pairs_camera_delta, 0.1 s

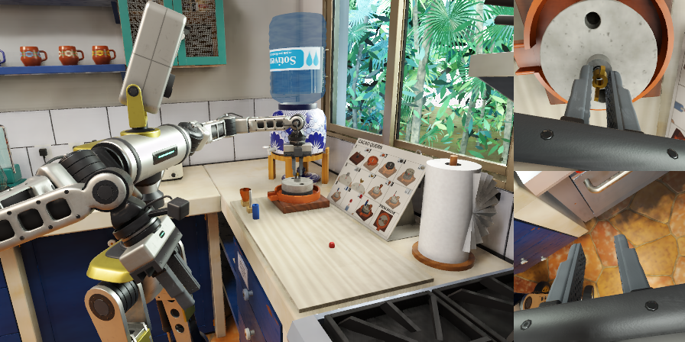R -112 199 556, 53 82 20, -5 26 -96, 31. L 167 6 1408, 3 96 27, 100 -2 -5, 15. Base. Camera 531, -4 -96 -27

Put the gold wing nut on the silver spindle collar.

R: position x=+0 y=+0 z=+0 | L: position x=+0 y=+3 z=+1 grip=-15 | base forward=+0 left=+0 turn_left=+0.0
